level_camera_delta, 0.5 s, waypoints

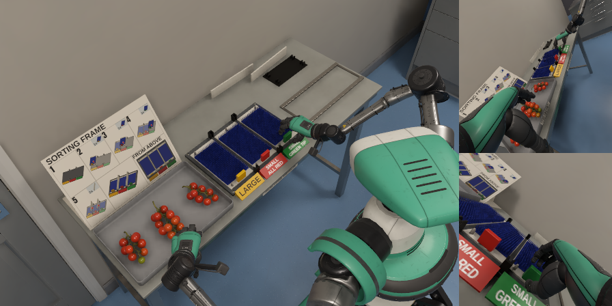R 159 1279 1113, -38 87 32, -69 -50 52, 34, tips 14 21 125, 21 70 125, 4 70 125, -13 71 122, -28 73 110. L -148 1124 551, 1 98 17, -2 17 -98, 96, tips 15 12 123, 21 -106 124, 4 -106 125, -13 -107 122, -28 -104 102. Base. Camera 2189, -4 78 63, 100 5 0

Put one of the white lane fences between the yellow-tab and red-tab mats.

R519400479500500500497t501503500i500500500m500500500r500500500l500500500 L500499500 B500500500
